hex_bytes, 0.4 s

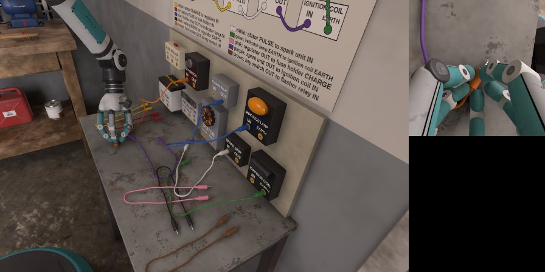R -269 531 691, 4 89 -46, -97 15 21, 19, tips 0 -18 146, 16 -5 146, 10 14 146, -10 14 146, -16 -5 146. Base. Camera 553, 3 59 80, 100 -5 0

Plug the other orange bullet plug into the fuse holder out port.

8647D582A83D8797DFFFF8008817C475983E7A87977677A986A7727AA8A583B7AA800800800
